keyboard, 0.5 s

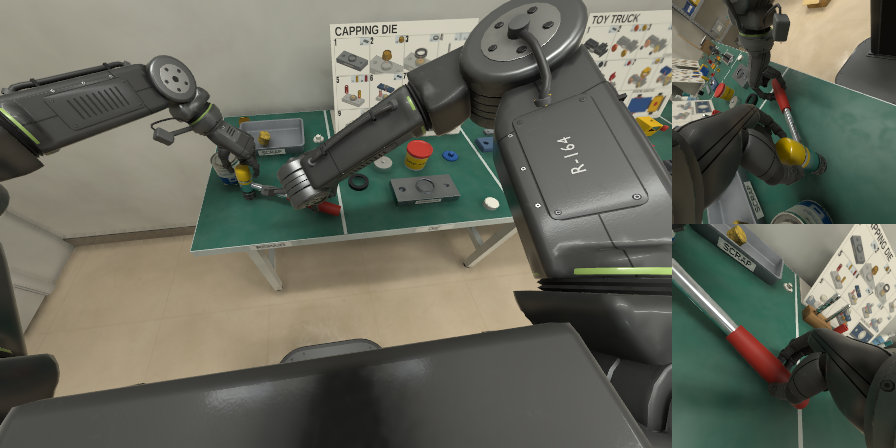R -44 451 359, 0 100 0, 22 0 97, 22, tips 13 21 104, 20 56 105, 5 55 105, -9 36 47, -18 35 42. L -218 381 398, -16 98 7, -98 -17 10, 27, tips 13 -11 104, 13 -66 105, 6 -36 60, -8 -33 53, -18 -33 48. Base. Camera 480, 0 84 55, 100 0 0

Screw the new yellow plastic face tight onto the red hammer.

R> x15 L> a1 i5 q29 l2 x1 ring 0 0 1 little -1 0 1
